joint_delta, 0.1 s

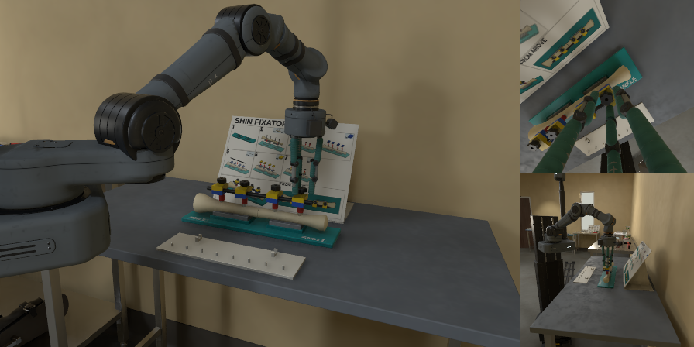R joints 13 -36 49 66 -22 77 133, 640 151 979, 0 0 -100, 75 -66 0, 35. Torso joints 799. Base. Camera 109 -679 1273, 43 87 -26, 90 -44 2

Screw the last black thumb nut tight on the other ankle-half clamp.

R526466511474493519207500 B500500500
